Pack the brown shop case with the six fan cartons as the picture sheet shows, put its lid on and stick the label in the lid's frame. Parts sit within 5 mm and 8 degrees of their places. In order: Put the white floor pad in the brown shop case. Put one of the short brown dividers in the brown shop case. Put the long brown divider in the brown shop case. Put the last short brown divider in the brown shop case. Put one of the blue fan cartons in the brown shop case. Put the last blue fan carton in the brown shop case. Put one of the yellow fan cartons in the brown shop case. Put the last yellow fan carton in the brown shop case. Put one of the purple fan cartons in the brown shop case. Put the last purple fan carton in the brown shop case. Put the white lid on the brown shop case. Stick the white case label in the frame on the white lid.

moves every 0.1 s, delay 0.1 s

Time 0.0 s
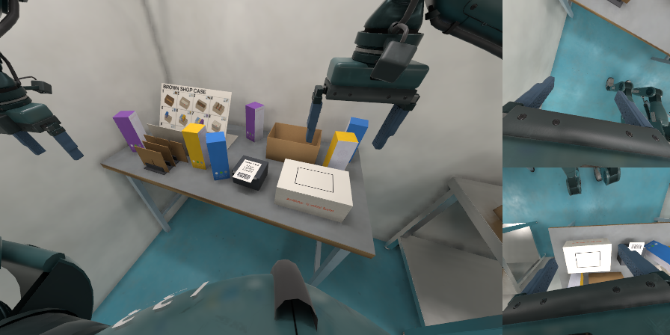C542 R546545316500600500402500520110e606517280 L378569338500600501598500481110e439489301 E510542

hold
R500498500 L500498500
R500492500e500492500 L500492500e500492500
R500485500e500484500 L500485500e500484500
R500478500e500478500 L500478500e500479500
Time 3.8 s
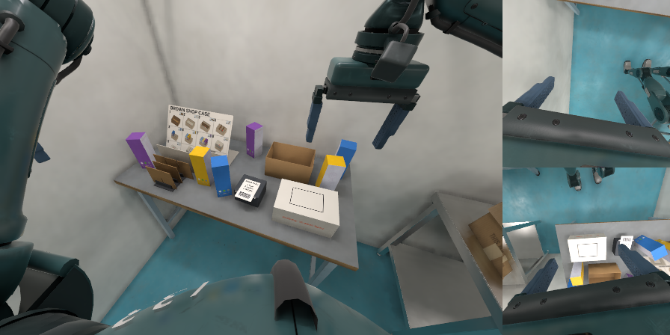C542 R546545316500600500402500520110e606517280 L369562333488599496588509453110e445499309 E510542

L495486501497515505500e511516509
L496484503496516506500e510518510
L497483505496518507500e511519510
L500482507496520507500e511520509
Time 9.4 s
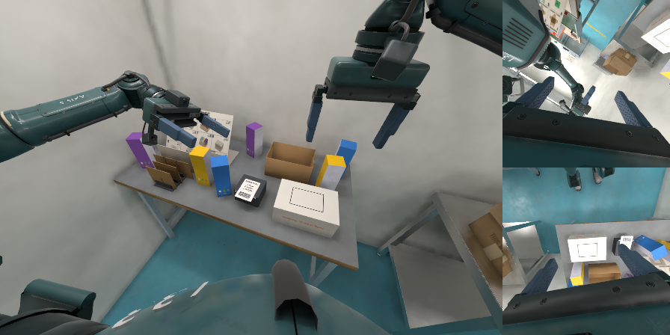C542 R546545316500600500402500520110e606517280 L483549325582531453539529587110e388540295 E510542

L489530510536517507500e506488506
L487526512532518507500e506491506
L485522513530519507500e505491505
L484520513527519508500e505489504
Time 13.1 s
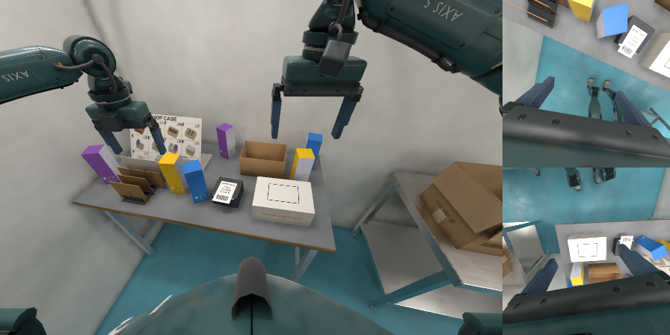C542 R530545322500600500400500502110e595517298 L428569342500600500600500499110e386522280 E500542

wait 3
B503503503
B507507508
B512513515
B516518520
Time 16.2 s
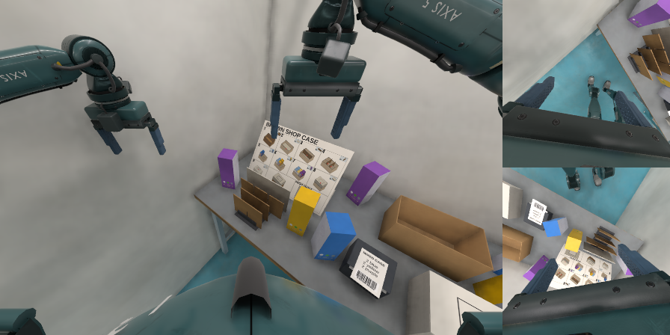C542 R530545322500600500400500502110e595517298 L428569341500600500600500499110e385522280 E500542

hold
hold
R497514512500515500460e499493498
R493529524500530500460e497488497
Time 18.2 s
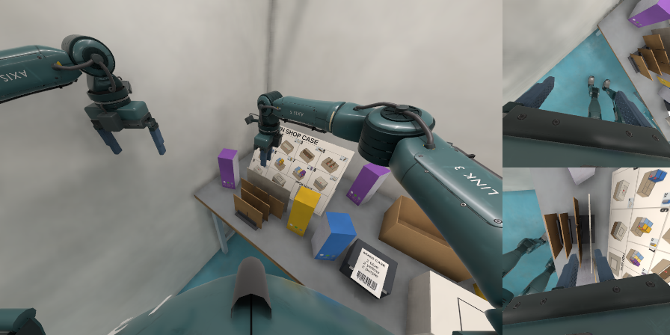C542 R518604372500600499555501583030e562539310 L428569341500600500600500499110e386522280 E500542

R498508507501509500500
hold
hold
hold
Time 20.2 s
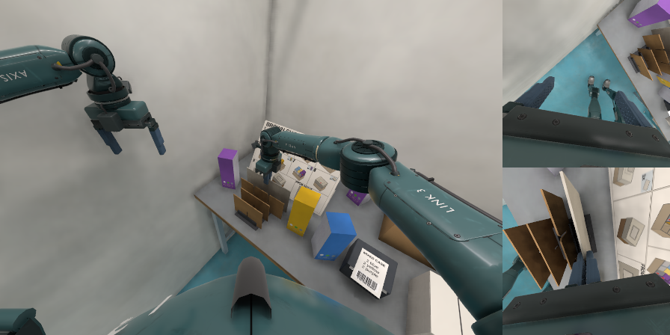C542 R522631372500600501564499577003e558554309 L428569341500600500600500499110e386522280 E500542

R499491499
R499474499
R498457499
R499447499
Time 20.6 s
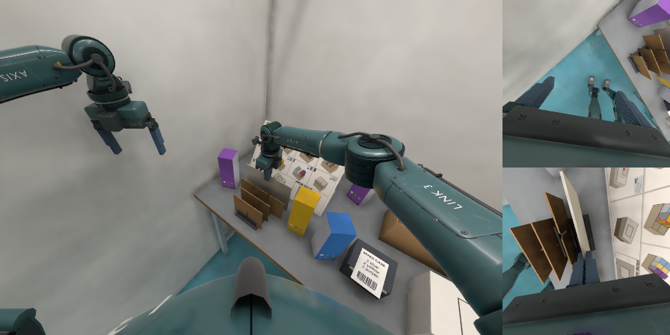C542 R522624372501600501564499576002e560552310 L428569341500600500600500499110e385522280 E500542

R501443499
R501442500
R500442500
R500442500
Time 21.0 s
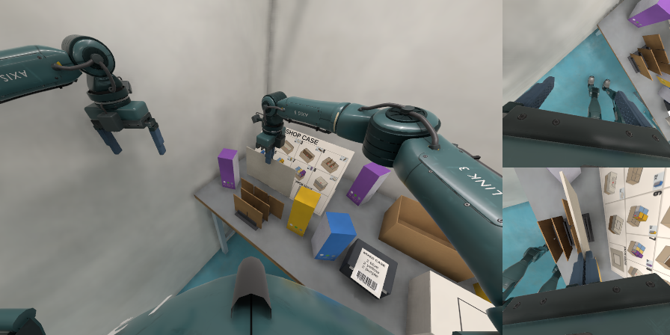C542 R521600372500600500564500577002e564539310 L428569341500600500600500499110e385522280 E500542

R506445498500503499500
R515448496500509499500
R528458491500517500500
R542472486500526500500
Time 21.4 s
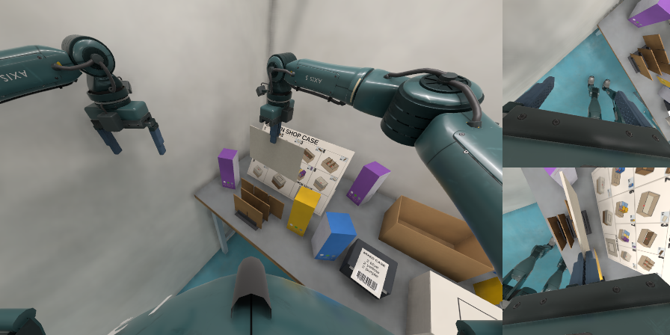C542 R525577370500600501571499571002e567527309 L428569341500600500600500499110e386522280 E500542

R551483482499532500500
R554486482499534500500
R554486482500534500500
R553486481500534499500e544489475
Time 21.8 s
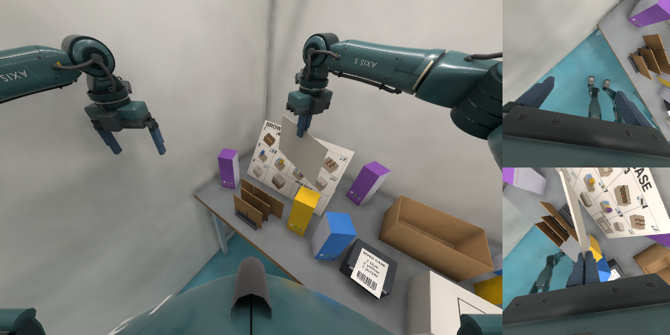C542 R546569363500600500595500532002e587521303 L428569341500600500600500499110e385522280 E500542

R553487481499534499500e539490474
R553487482499534500500
R554489482500535500500
R555493481500535500500
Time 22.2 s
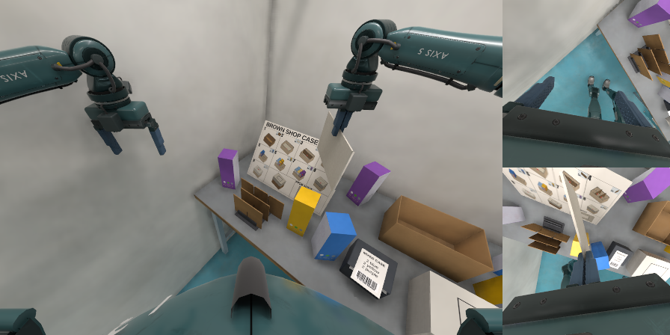C542 R568564354500600500598500482002e605518292 L428569341500600500600500499110e386522280 E500542

R554500481499534500500
R553508482499533500500
R552515482500533499500
R551519482500533499500
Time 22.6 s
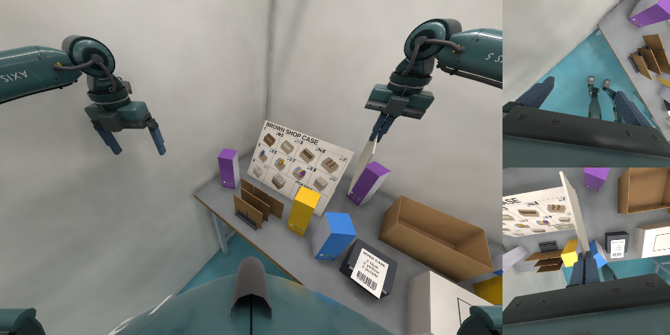C542 R591565346500600500578500437002e618520279 L428569341500600500600500499110e386523280 E500542

R551520482500533500500e521511472
R551521483500533500500
R550521483500532499500
R551522482499532499500
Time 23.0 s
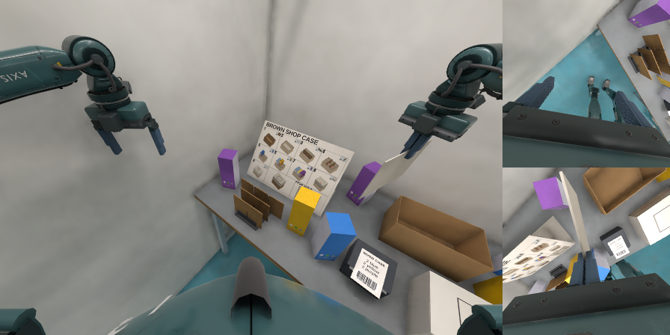C542 R613574338500600500539500408002e628525267 L428569341500600500600500499110e385522280 E500542

R551521483500532500500
R551521483500532500500
R551521483500532500500
R551522482500532500500
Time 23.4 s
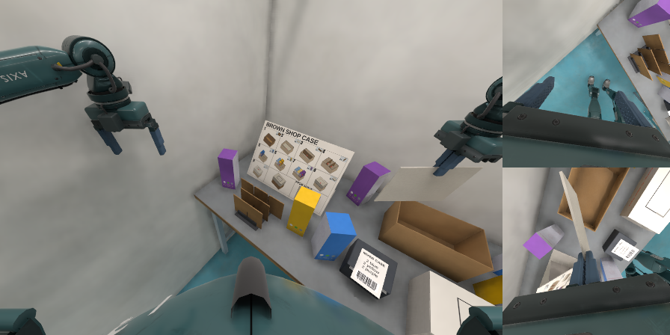C542 R634583331500600500493500400002e633531257 L428569341500600500600500499110e385523280 E500542

R550521483500532499500
R550521483500533499500
R544518485500528500500
R532514489500520500500
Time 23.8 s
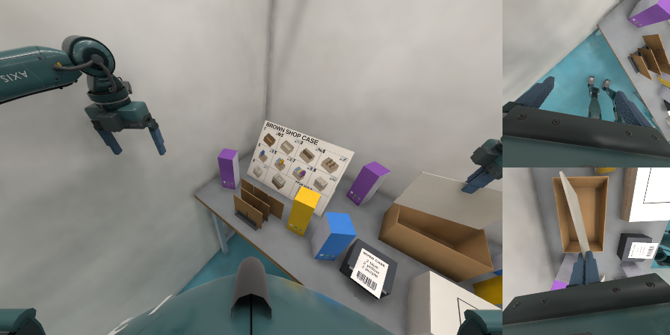C542 R655592323500600500448500414002e635536251 L428569341500600500600500499110e385523280 E500542

R517507494500511499500
R506502498
R501500500500501500500
hold
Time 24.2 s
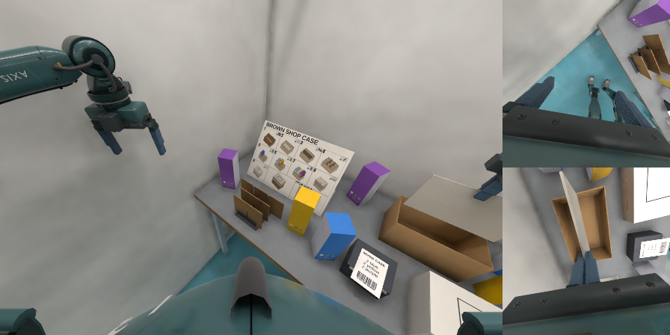C542 R662595320500600500437500423002e635537250 L428569341500600500600500499110e386523280 E500542

hold
hold
hold
Re501505499
hold
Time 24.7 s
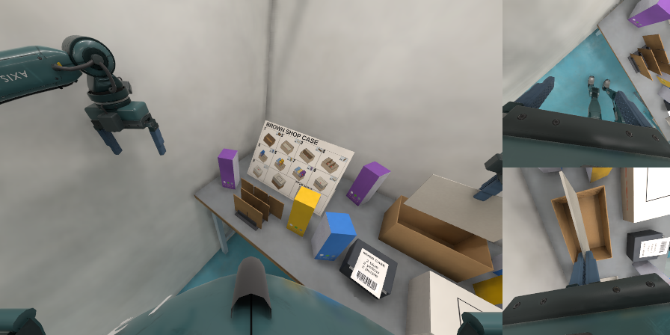C542 R662595320500600500436500423002e635537250 L428569341500600500600500499110e386522280 E500542

Re500508499 Le500500500
hold
Re500509500 Le500500500
hold
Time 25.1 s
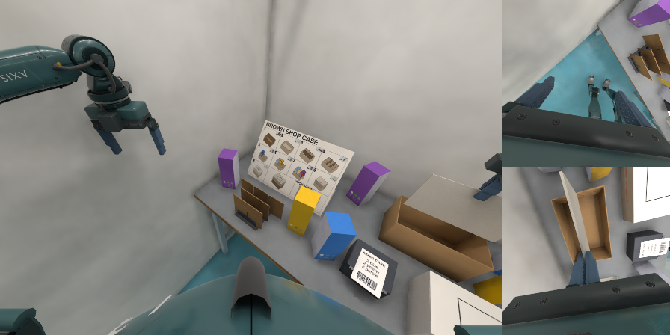C542 R662595320500600500437500423002e635539250 L428569341500600500600500499110e386522280 E500542

Re500509500 Le500500500
hold
Re500508500 Le500499500
hold
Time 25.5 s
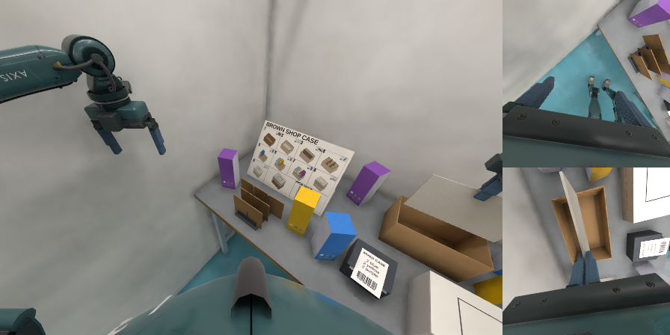C542 R662595320500600500436500423002e635543250 L428569341500600500600500499110e386522280 E500542

Re499510501 Le500500500
hold
Re498511500
R501499501e498511501
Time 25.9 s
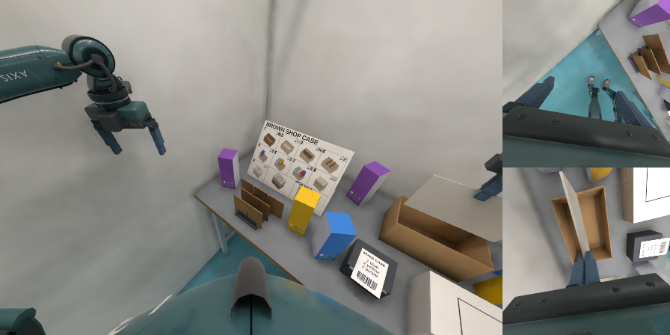C542 R662595320500600500437500423002e635546251 L428569341500600500600500499110e386522280 E500542

Re498511502
Re498510503
Re497513502
Re497514502
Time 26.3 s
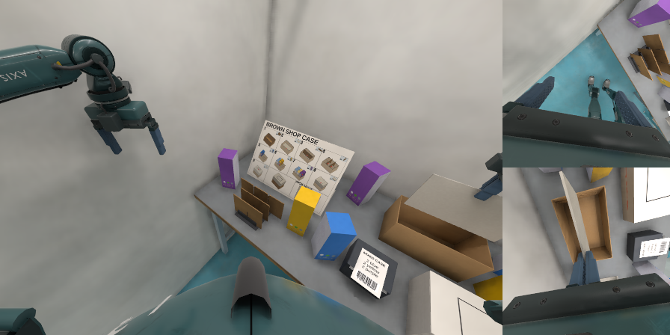C542 R662594321500600500437499423002e634550252 L428569341500600500600500499110e386522280 E500542

R500500499e496515502
Re495518505
Re494518506
R501499500500500499500e494516507
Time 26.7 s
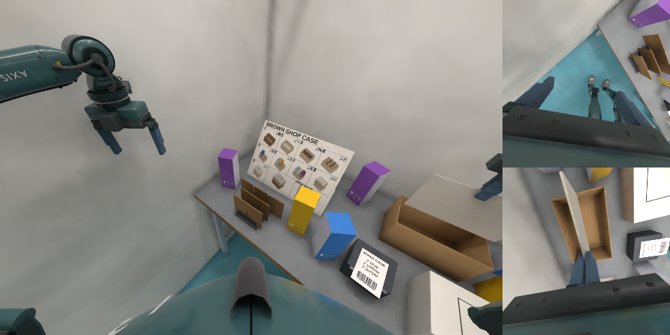C542 R662594320500600500437499422002e633556253 L428569341500600500600500499110e386522280 E500542

R501501500500498499500e494515506
R500506499500491500500e498507500
R500510499500485500500e502498493
R501512499501482500500e504494489
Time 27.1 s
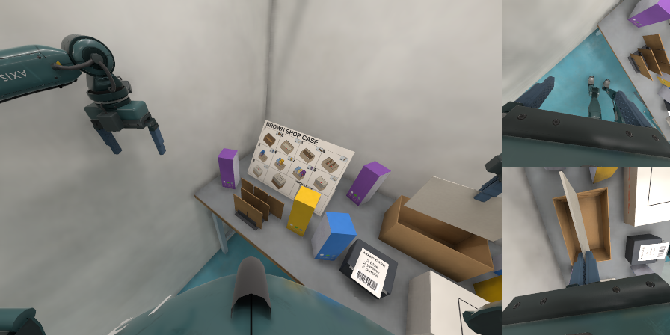C542 R662596320500600500444500417002e631562255 L428569341500600500600500499110e386522280 E500542

R500514499501484500500
R500517499
R500519500500500500500
R500517500500509500500
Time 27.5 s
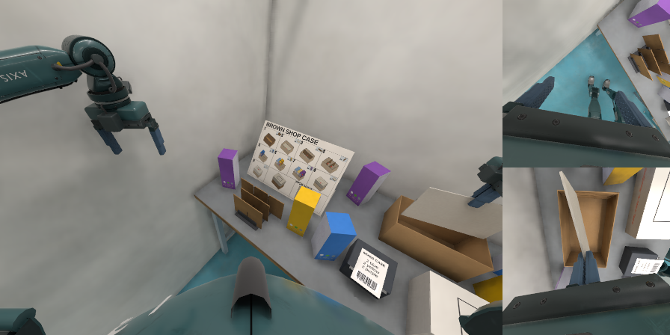C542 R662603320500600501459501409002e632561252 L428569341500600500600500499110e386522280 E500542

R500514500500516500500
R500513500501518499500
R500515500504516498500e500508490
R499519498508510495500e503507476
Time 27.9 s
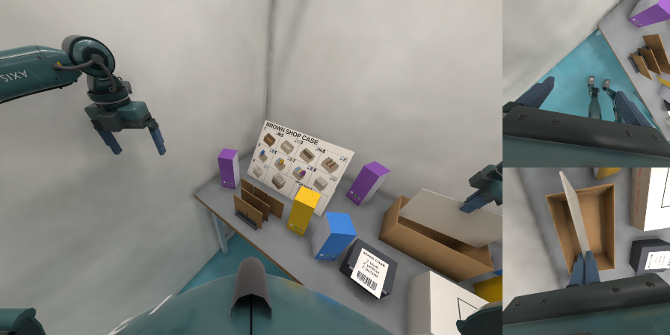C542 R662609320501600502440502420002e632563251 L428569341500600500600500499110e386522280 E500542

R499521497511504492500e506501466
R498520497512500490500e508491464
R497520498512499490500e506489467
R496522498512500490500
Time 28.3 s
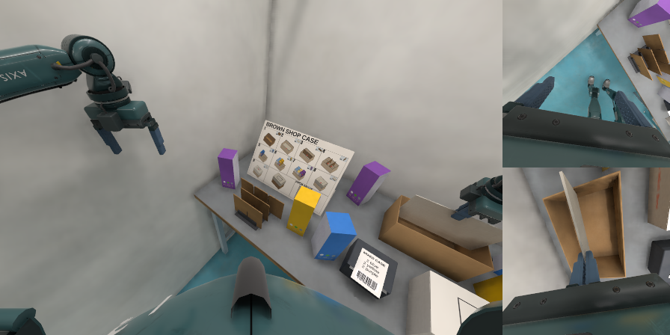C542 R662617319514598517437522425002e634563239 L428569341500600500600500499110e386522280 E500542

R497524497513500490500
R498524496514500489500
R499523495515500488500
R499522496514500489500
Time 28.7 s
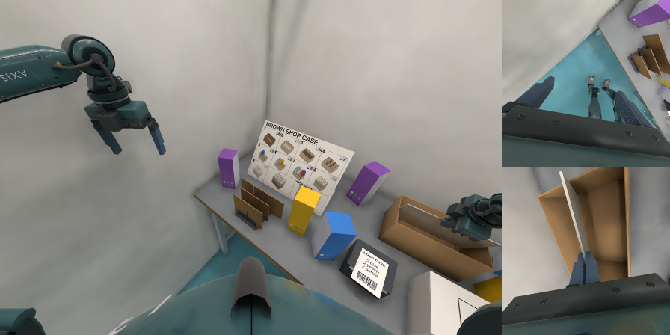C542 R660627318529589535443545432002e632568226 L428569341500600500600500499110e386522280 E500542

R499521498512500491500
R500520500510500492500
R501519501507500494500
R501513502505500496500
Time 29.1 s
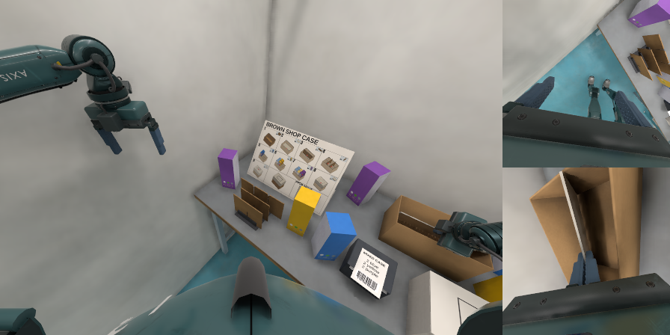C542 R660636317540578549450563440002e626579218 L428569341500600500600500499110e386522280 E500542

hold
hold
hold
hold
R500500500500500500514
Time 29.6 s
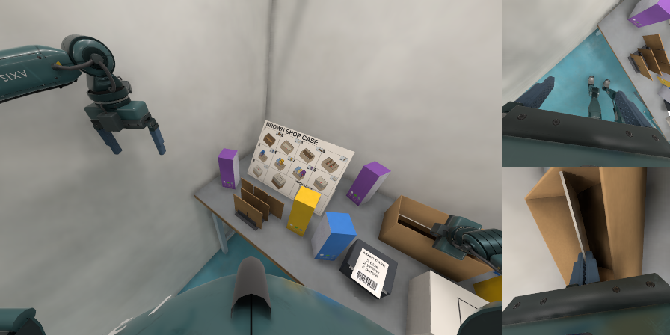C542 R660638318542575551452566442002e623582217 L428569341500600500600500499110e386522280 E500542

R500500500500501500511
hold
R500501500500500500500
R498497497
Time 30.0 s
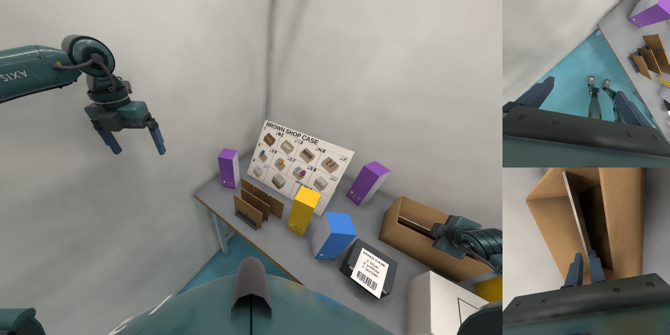C542 R660638318542575551452566443013e623583217 L428569341500600500600500499110e386522280 E500542

R495490492
R493482490
R492476490
R493469492
